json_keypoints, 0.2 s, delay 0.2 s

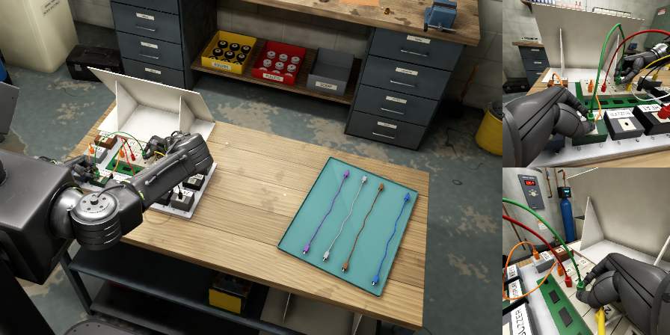R 579 -19 74, -33 58 -74, 87 49 0, 1, tips 13 29 104, 13 49 105, 6 38 53, -9 36 47, -18 35 43. L 452 104 61, 15 -70 -70, -98 -17 -4, 0, tips 12 -32 104, 14 -47 105, 5 -38 53, -8 -36 47, -18 -35 42. Base. Camera -357 -635 1214, 65 16 -74, 29 -96 5
{"right": {"points": [618.4, -88.2, 163.6, 569.3, -23.8, 74.4, 587.7, -13.4, 74.3], "thumb": [13.0, 29.4, 103.9], "index": [13.3, 48.7, 105.2], "middle": [5.8, 37.6, 52.7], "ring": [-8.9, 36.1, 47.0], "little": [-18.0, 34.7, 42.8]}, "left": {"points": [434.2, 188.4, 144.8, 442.3, 102.8, 60.5, 462.0, 106.2, 61.4], "thumb": [12.2, -32.0, 103.6], "index": [13.8, -47.0, 104.8], "middle": [5.4, -37.8, 52.6], "ring": [-8.3, -36.5, 46.6], "little": [-18.2, -34.9, 42.3]}, "base": [0.0, 0.0, 0.000]}

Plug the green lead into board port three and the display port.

{"right": {"points": [618.7, -88.1, 163.5, 570.1, -23.4, 74.3, 587.5, -13.6, 74.2], "thumb": [13.8, 39.8, 100.9], "index": [15.3, 38.0, 101.3], "middle": [5.7, 37.6, 52.6], "ring": [-9.1, 36.3, 46.6], "little": [-18.0, 34.8, 43.2]}, "left": {"points": [433.2, 187.6, 141.2, 441.3, 102.1, 56.8, 461.0, 105.5, 57.6], "thumb": [15.2, -55.0, 93.6], "index": [18.0, -25.0, 93.8], "middle": [5.4, -37.9, 52.6], "ring": [-8.3, -36.6, 46.4], "little": [-18.0, -34.9, 42.2]}}
